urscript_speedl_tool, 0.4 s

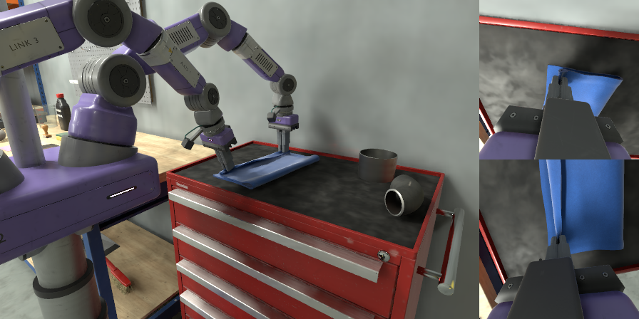R -42 292 827, 26 93 26, 72 -1 -69, 4. L 150 297 1007, 4 100 4, 72 0 -69, 5. Camera 328, -1 32 95, 100 2 0

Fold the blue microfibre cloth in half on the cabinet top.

speedl(in_tool([0.000, -0.007, 0.000, 0.00, 0.00, 0.00]), a=5) # right
rq_move(146) # right
speedl(in_tool([0.001, -0.006, -0.001, 0.00, 0.00, 0.00]), a=5) # left
rq_move(146) # left
